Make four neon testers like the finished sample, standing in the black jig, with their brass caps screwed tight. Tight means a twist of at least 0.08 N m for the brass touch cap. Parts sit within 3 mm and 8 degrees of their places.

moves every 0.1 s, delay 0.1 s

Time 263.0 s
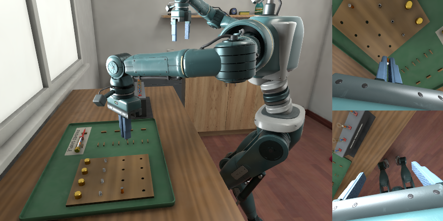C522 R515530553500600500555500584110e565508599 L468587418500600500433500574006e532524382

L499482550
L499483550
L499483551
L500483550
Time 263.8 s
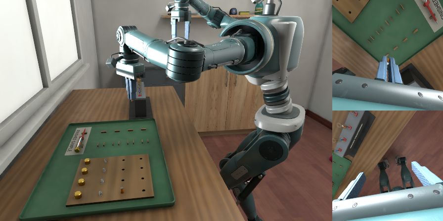C522 R515530553500600500555500584110e565508599 L467571463500600501433500574006e504528402

L500481549
L499481549
L499485550
L500490552
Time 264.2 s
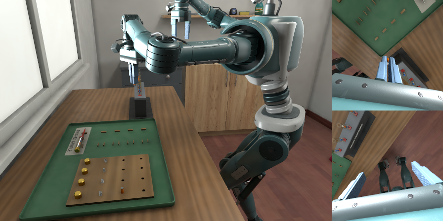C522 R515530553500600500555500584110e565508599 L467563484501600501433500574006e492525419

L500496552
L500500553
L500502553
L499503547
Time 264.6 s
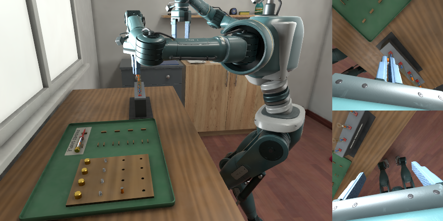C522 R515530553500600500555500584110e565508599 L467561508501600500433500574006e485524440

L499504541
L499507529
L499509516
L500508507
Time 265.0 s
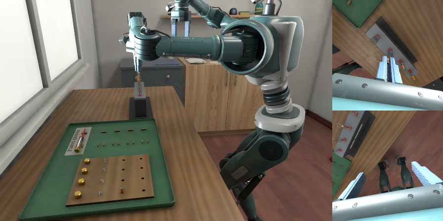C522 R515531553500600500555500584110e565508599 L466563523501600500433500574006e483525453

L500505502
L500502500
hold
hold
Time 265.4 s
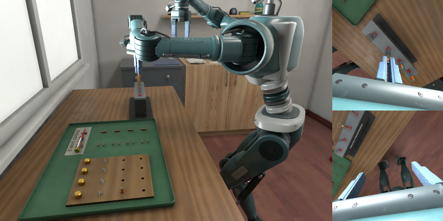C522 R515530553500600500555500584110e565508599 L466565524500600501433500574006e483525453

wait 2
L500501501
L500502502
L500503501
L500503500
L500504499
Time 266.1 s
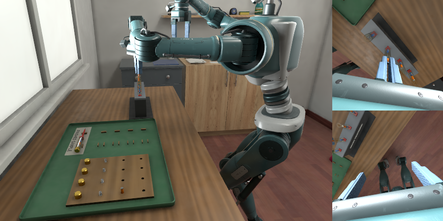C522 R515530553500600500555500584110e565508599 L466566525500600501433500574006e483526453

L500505500
hold
L500501501
hold
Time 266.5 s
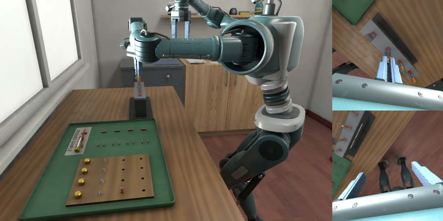C522 R515530553500600500555500584110e565508599 L466568525500600501433500574006e483526453

L500500500
hold
hold
L500500500500500500515
L500500500500500500508
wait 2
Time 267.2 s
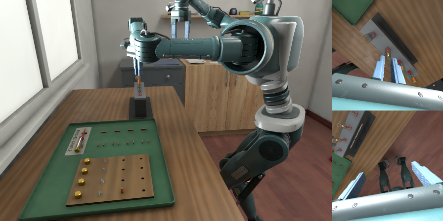C522 R515530553500600500555500584110e565508599 L466568525500600501433500574014e483526453

L500496499
L500490499
L500487492500500500506
L501488481
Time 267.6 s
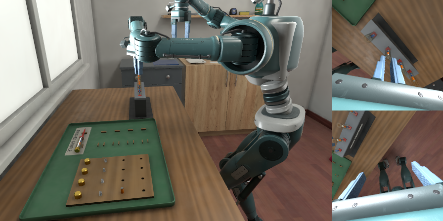C522 R515530553500600500555500584110e565508599 L466565524500600501433500574014e483525452

L501491467e502495470
L501495456e505498459
L501498450e509501452
L500500448e512501453
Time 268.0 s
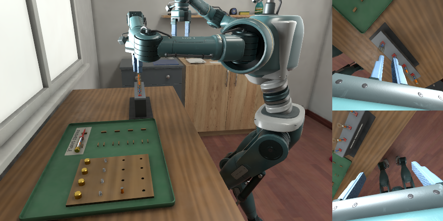C522 R515531553500600500555500584110e565508599 L467562509500600501433499574020e486524435

L500501448
L502505447
L503508447
L502511448
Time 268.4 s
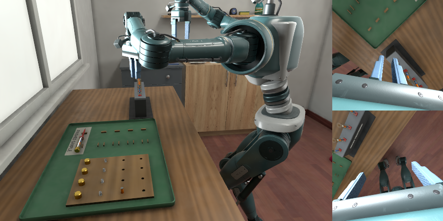C522 R515530553500600500555500584110e565508599 L468563485500600501433499574020e494526414

L501514448
L500515448
L500516449
L500516449
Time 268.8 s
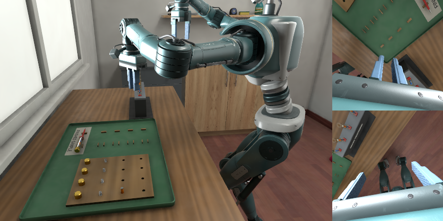C522 R515531553500600500555500584110e565508599 L468569462500600501433499574020e508527397

L499515449
L499516449
L500516450
L500516450
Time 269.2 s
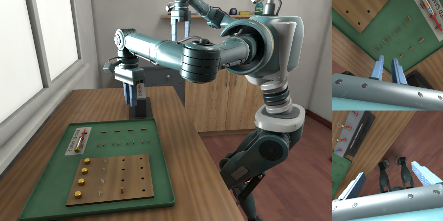C522 R515530553500600500555500584110e565508599 L468576440500600501433500574020e523525386

L501516450e529498485
L502515449e529500487
L502515449
L501516450
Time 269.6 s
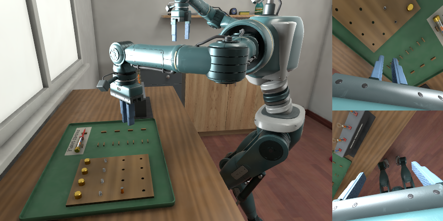C522 R515531553500600500555500584110e565508599 L469583417500600501433499574020e536524381

L501517450
L502517451
L502516451
L500515450e507502498
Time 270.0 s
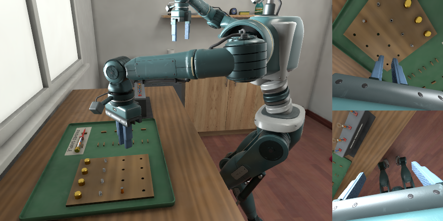C522 R515530553500600500555500584110e565508599 L470591396501600501433500574020e542523379

L500514454e503503499
L500513463e500502500
L500512475e499503500
L500513486
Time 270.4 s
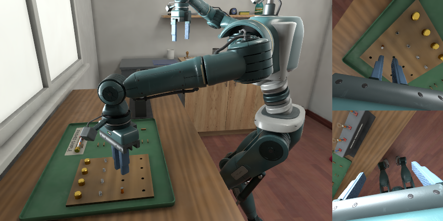C522 R515531553500600500555500584110e565508599 L470597377501600501433500574020e543524379

L500511493
L501507497
L501503499
L500501500
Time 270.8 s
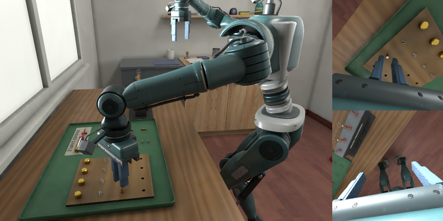C522 R515531553500600500555500584110e565508599 L470601374500600501433500574020e542524379

hold
hold
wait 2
L501506500
L501512500
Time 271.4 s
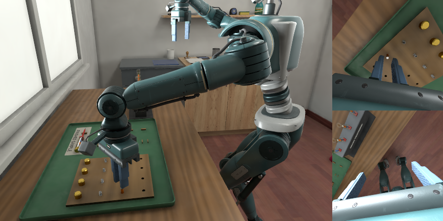C522 R515530553500600500555500584110e565508599 L470602374500600501433500574020e542524379

L500513500
L500512500
L500508500
L500505500
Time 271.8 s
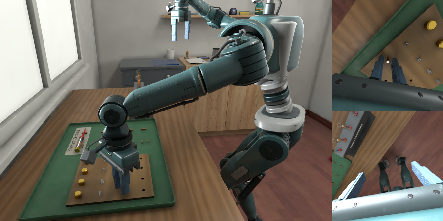C522 R515530553500600500555500584110e565508599 L470607374501600501433500574020e540525380

hold
hold
L501500500500500500480
hold
L500500500
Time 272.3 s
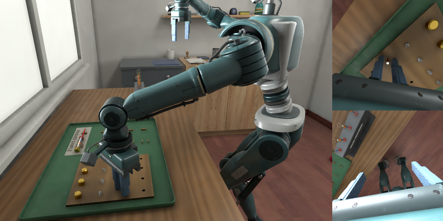C522 R515530553500600500555500584110e565508599 L471607374500600501433500574015e540525380

hold
hold
hold
L500499500
L500492500
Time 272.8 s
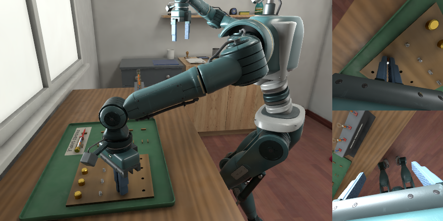C522 R515530553500600500555500584110e565508599 L471607374500600501433500574006e540525380

L500484501
L499478508
L499475518
L499477532e504499499
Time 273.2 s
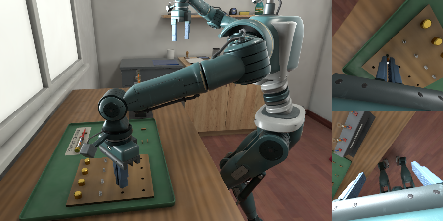C522 R515530553500600500555500584110e565508599 L470600377500600501433500574006e543523379

L499481545e500502500
L500484550
L501485552
L501484553
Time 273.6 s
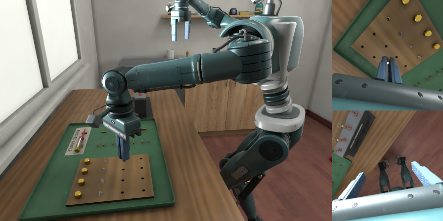C522 R515530553500600500555500584110e565508599 L470591396500600500433500574006e541523379

L500482553
L500481553
L500482552
L500483553
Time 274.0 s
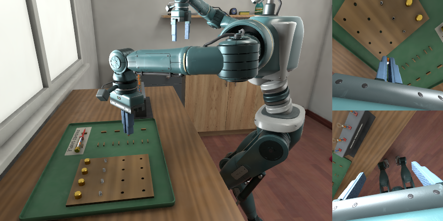C522 R515530553500600500555500584110e565508599 L470583420500600500433500574006e533524382

L499483553
L499483552
L500483553
L500483553
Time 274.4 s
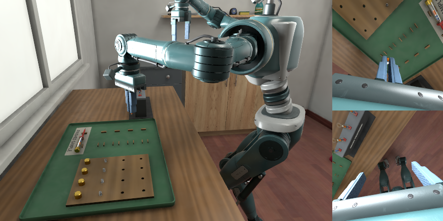C522 R515530553500600500555500584110e565508599 L470576443500600500433500574006e518526389

L500483552
Re500500500 L500484552e465500532
L500484553
L499483553
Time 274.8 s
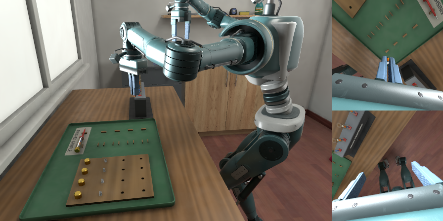C522 R515530553500600500555500584110e565508599 L469568466500600500433500574006e502526404

L499485554
L499488555
L500493555
L501497551
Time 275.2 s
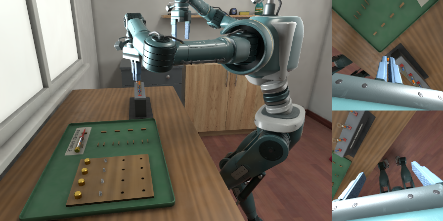C522 R515530553500600500555500584110e565508599 L469562490501600500433500574006e490525424

L500500545
L499505532
L499509519
L499508508
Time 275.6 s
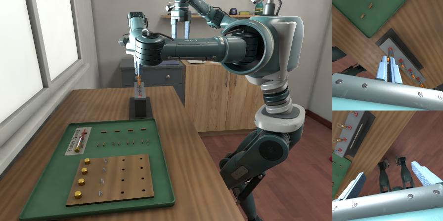C522 R515531553500600500555500584110e565508599 L469563508501600500433500574006e485526437

L499505502
L500503500
hold
hold
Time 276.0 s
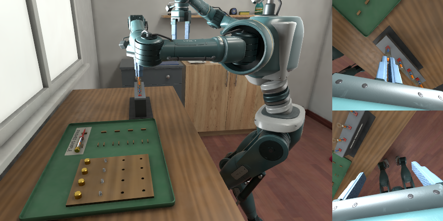C522 R515530553500600500555500584110e565508599 L469565509500600501433500574006e485526437

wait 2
L499500500
L499501500
L499503499
L499504498
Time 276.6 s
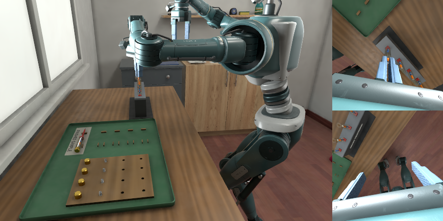C522 R515531553500600500555500584110e565508599 L468566509500600501433500574006e485527437

L500504499
L500504501
L500503501
hold
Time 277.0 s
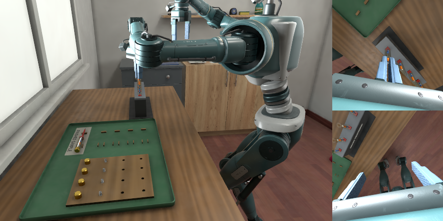C522 R515531553500600500555500584110e565508599 L468567509500600501433500574006e485527437

hold
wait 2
L500500500500500500514
L500500500500500500508
hold
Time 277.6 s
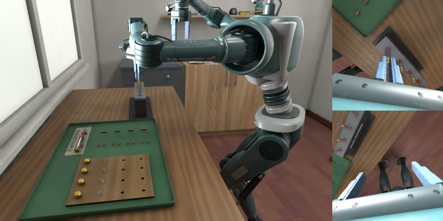C522 R515530553500600500555500584110e565508599 L468567509500600501433500574014e485527437

hold
L500496499
L499490498
L498486491500500500506
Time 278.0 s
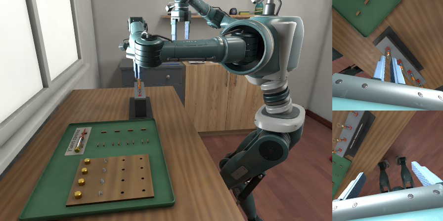C522 R515530553500600500555500584110e565508599 L468565508500600501433500574014e485526437

L497487480
L495492467
L492499455
L490506450
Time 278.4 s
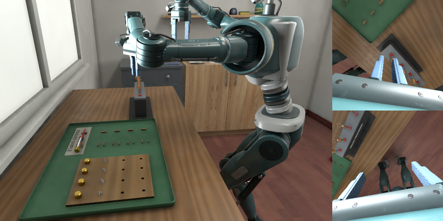C522 R515530553500600500555500584110e565508599 L466562494500600501433500574020e489526425

L491512450
L491516450
L491519451
L491521453
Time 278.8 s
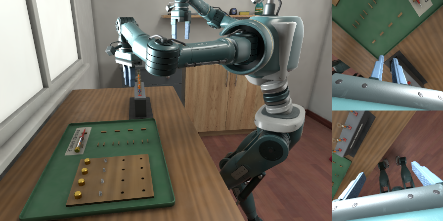C522 R515530553500600500555500584110e565508599 L462569472500600501433500574020e498528408

L491522454
L491521453
L492521452
L493521452
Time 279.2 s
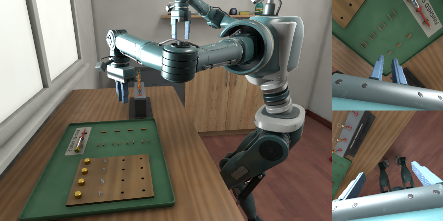C522 R515530553500600500555500584110e565508599 L458578452501600501433500574020e509528397

L493521452
L492521452
L491522453
L491522454
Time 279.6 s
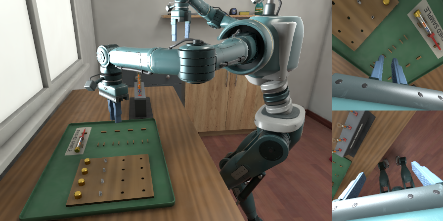C522 R515530553500600500555500584110e565508599 L455588430501600501433500574020e518526390

L492520454
L493518458
L494517466
L495516478
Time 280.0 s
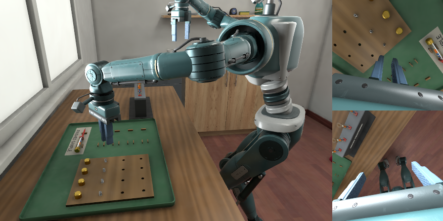C522 R515530553500600500555500584110e565508599 L452596412501600501433500574020e521525388

L497515488
L499513495
L499509498
L500504500
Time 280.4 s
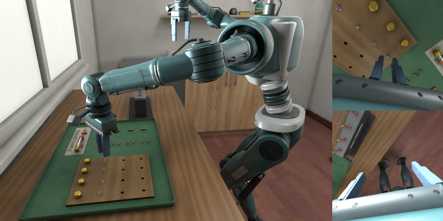C522 R515530553500600500555500584110e565508599 L451602409501600501433500574020e520526388

hold
L500500500
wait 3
L500505501
L500509501
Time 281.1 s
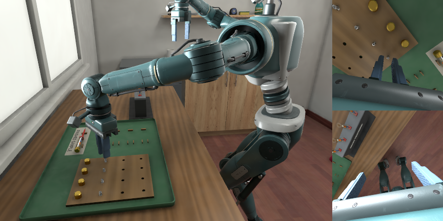C522 R515530553500600500555500584110e565508599 L451602409500600501433500574020e520526388

L501511501
L501510500
L500508500
L500505500
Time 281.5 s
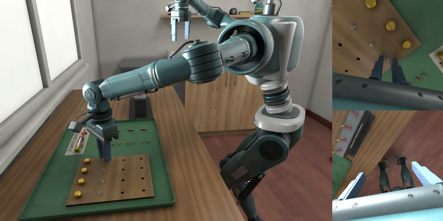C522 R515530553500600500555500584110e565508599 L451607409501600501433500574020e519527389

L500502500
hold
L500500500500500500480
hold
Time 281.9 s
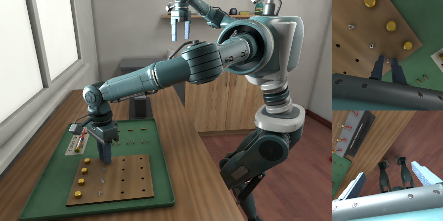C522 R515530553500600500555500584110e565508599 L451608409500600501433500574018e519527389

hold
hold
hold
hold
L500498500
